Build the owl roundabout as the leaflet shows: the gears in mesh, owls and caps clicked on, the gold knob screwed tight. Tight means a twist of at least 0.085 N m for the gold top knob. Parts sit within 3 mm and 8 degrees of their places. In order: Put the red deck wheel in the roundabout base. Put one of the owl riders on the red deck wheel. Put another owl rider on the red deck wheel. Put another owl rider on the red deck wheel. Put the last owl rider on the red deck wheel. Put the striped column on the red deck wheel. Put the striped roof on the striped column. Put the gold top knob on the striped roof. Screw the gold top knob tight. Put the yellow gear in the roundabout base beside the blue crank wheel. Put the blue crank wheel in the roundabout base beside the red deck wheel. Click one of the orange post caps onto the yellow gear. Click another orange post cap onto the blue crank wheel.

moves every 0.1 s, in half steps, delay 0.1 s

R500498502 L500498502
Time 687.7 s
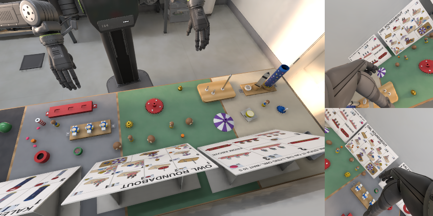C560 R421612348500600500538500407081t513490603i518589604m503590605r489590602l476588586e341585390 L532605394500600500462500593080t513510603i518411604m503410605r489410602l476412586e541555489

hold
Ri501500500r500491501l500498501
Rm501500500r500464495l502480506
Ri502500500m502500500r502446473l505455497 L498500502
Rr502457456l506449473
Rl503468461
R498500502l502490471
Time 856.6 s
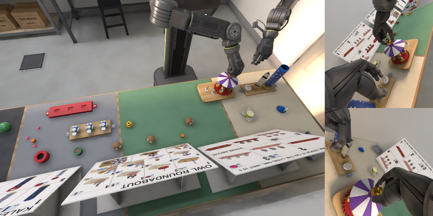C560 R588645387500600499557499418010t510523605i515555605m506538558r492534552l482534547e500586411 L622644411500600500527500596026t513480605i520442605m505441605r491466555l482466549e670589496

Rt502498499i499503500
Rt501496499i499505500
Rt499497500i501504500
Rt493498500i507502500
Rt487503500i512497500
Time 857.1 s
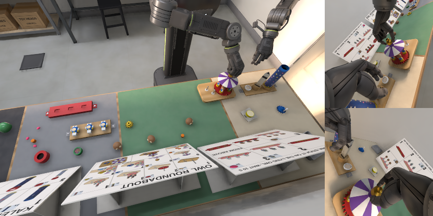C560 R588645387500600498557499418016t513520604i512560605m506538558r492534552l482534547e500586411 L622644411500600499527501596026t513480605i520442605m505441605r491466555l482466549e670589496

Rt485507500i513493500
Rt490508500i508492500
Rt499509500i502492499
Rt507511499i496490498
Rt509511499i494490497
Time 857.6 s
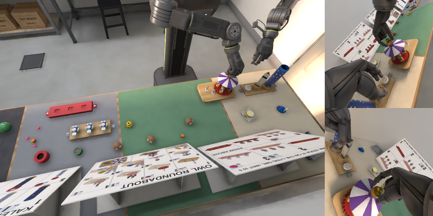C560 R588645387500600498557499418006t497527605i527552605m506538558r492534552l482534547e500586411 L622644411500600499527501596026t513480605i520442605m505441605r491466555l482466549e670589496

Rt510507500i495494498
Ri495494498
Rt510506499i495494498
Rt510507498i495494497
Rt511508497i494494497
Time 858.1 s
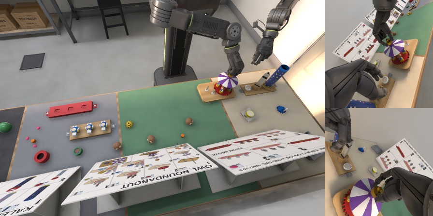C560 R588645387500600498557499418006t502526605i522551606m506538558r492534552l482534547e500586411 L622644411500600499527501596026t513480605i520442605m505441605r491466555l482466549e670589496

Rt511509497i494493497
Rt510510497i494493497
Rt509511497
Ri498491498
Rt502499499i498502500
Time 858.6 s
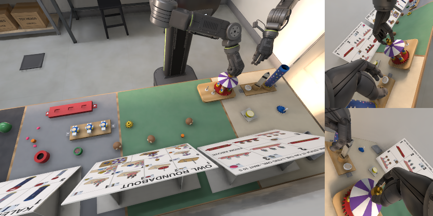C560 R588645387500600499557499418011t512523605i514555605m506538558r492534552l482534547e500586411 L622644411500600499527501596026t513480605i520442605m505441605r491466555l482466549e670589496

Rt501496499i499505500
Rt499496500
Rt495497500i504503500
Rt489501500i510499500
Rt485505500i513495500
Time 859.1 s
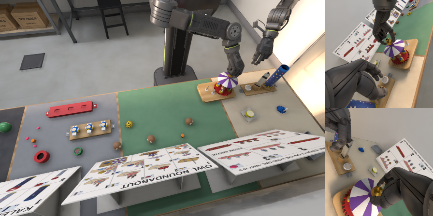C560 R588645387500600498557499418017t512519605i513560605m506538558r492534552l482534547e500586411 L622644411500600499527501596026t513480605i520442605m505441605r491466555l482466549e670589496

Rt487507500i512493500
Rt496509500i505492500
Rt504511500i498490499
Rt509512499i493489497
Rt510507500i494492498
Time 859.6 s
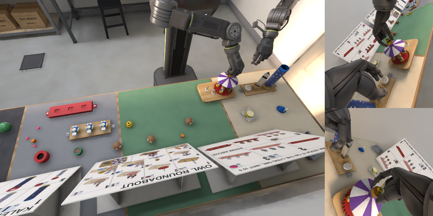C560 R588645387500600499557499418003t499528605i526549605m506538558r492534552l482534547e500586411 L622644411500600499527501596026t513480605i520442605m505441605r491466555l482466549e670589496

hold
Rt510506499i496495498
Rt510507498i495495497
R498500502t510507498i494494497
Rt510508497i494494497
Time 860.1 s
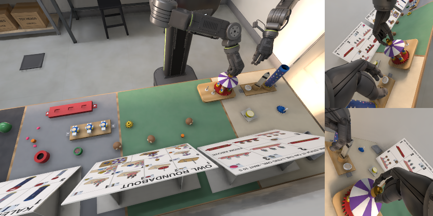C560 R588645387500600498557499418006t503526605i522551606m506538558r492534552l482534547e500586411 L622644411500600499527500596026t513480605i520442605m505441605r491466555l482466549e670589496

Rt510509497i494493497
Rt510510497
Rt509511497
Rt504500500i498501500
Rt502497500i498504500
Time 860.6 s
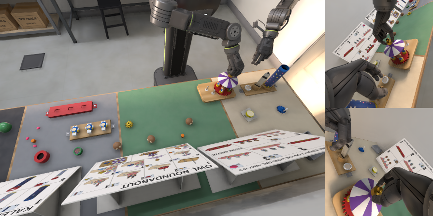C560 R588645387500600498557499418010t511524605i514555605m506538558r492534552l482534547e500586411 L622644411500600499527500596026t513480605i520442605m505441605r491466555l482466549e670589496

Rt502495500i499505500
Rt498496500i501503500
Rt492499500i508500500
Rt486504500i513496500
Rt486507500i514493500
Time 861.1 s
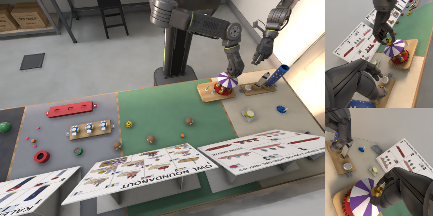C560 R588645387500600498557499418018t510519605i515560605m506538558r492534552l482534547e500586411 L622644411500600499527501596026t513480605i520442605m505441605r491466555l482466549e670589496

Rt492508500i507493500
Rt501510499i500491499
Rt507511499i494490498
Rt509511499i494490497
Rt509507500i495494498
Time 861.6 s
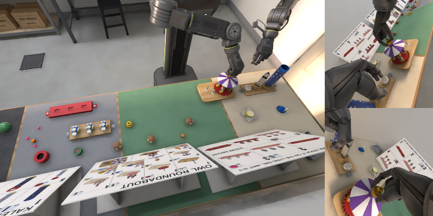C560 R588645387500600499557499418003t499528605i525549605m506538558r492534552l482534547e500586411 L622644411500600499527501596026t513480605i520442605m505441605r491466555l482466549e670589496

Rt510506500
Rt510506499i495495498
Rt510507498i495495497
Rt510508497i494494497
Rt510509497i494493497
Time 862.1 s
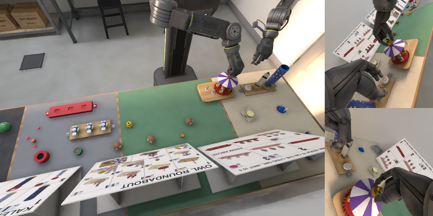C560 R588645387500600499557499418007t504525605i521552605m506538558r492534552l482534547e500586411 L622644411500600499527501596026t513480605i520442605m505441605r491466555l482466549e670589496

Rt510510497i495492497
Rt509511497i496491497
Ri498491498
Rt502499499i498503500
Rt501496500i499505500
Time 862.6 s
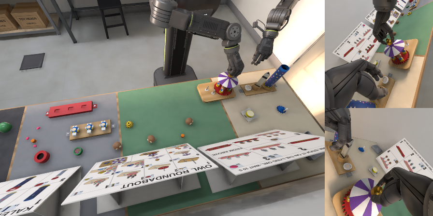C560 R588646387500600499557499418011t513523605i512555606m506538558r492534552l482534547e500586411 L622644411500600499527500596026t513480605i520442605m505441605r491466555l482466549e670589496

Rt499496500i500505500
Rt494498500i505502500
Rt488502500i512498500
Rt485506500i514494500
Rt489508500i510492500
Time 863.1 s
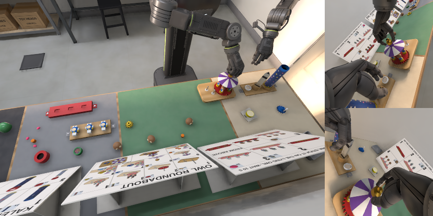C560 R588645387500600498557499418015t505521605i521559606m506538558r492534552l482534547e500586411 L622644411500600499527501596026t513480605i520442605m505441605r491466555l482466549e670589496

Rt498509499i503492499
Rt505510499i496490498
Rt509511499i494489497
Rt510507500i495493498
Rt509506500
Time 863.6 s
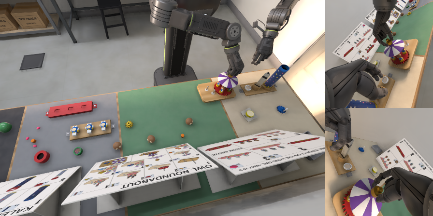C560 R588645387500600499557499418002t499529605i525549605m506538558r492534552l482534547e500586411 L622644411500600499527501596026t513480605i520442605m505441605r491466555l482466549e670589496

Rt509506499i495494498
Rt510507499i494494498
Rt511507498i494494497
Rt511508498i494494497
Rt511509497i494493497
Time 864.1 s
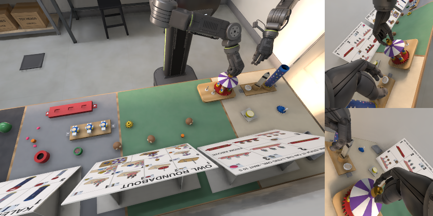C560 R588645387500600498557499418008t504525605i519553606m506538558r492534552l482534547e500586411 L622644411500600499527501596026t513480605i520442605m505441605r491466555l482466549e670589496

Rt510510497
Rt509511497
Rt504500500i498501500
Rt502497500i498504500
Rt501496500i499505500
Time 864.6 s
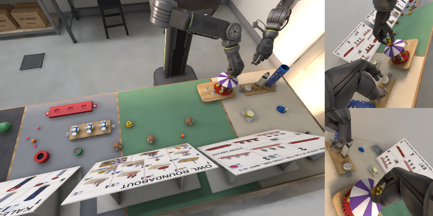C560 R588645387500600498557499418012t513523605i513557606m506538558r492534552l482534547e500586411 L622644411500600499527501596026t513480605i520442605m505441605r491466555l482466549e670589496

Rt497497500i503503500
Rt490500500i509500500
Rt485504500i513495500
Rt487507499i513493500
Rt494508499i506492499
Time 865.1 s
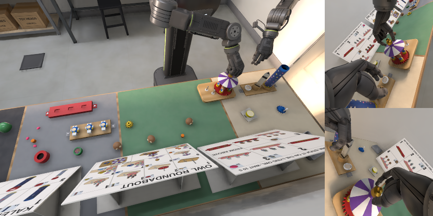C560 R588645387500600498557499418014t501521606i523557606m506538558r492534552l482534547e500586411 L622644411500600499527501596026t513480605i520442605m505441605r491466555l482466549e670589496

Rt502510500i499491499
Rt508511500i494489498
Rt510508500i494492498
hold
Rt509506499
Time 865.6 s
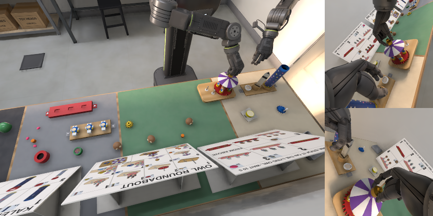C560 R588645387500600498557499418003t501528605i524549605m506538558r492534552l482534547e500586411 L622644411500600499527501596026t513480605i520442605m505441605r491466555l482466549e670589496

R498500500t509507498i495495497
Rt510507498i494495497
Rt511508497i494494497
Rt510509497i494493497
Rt509510497
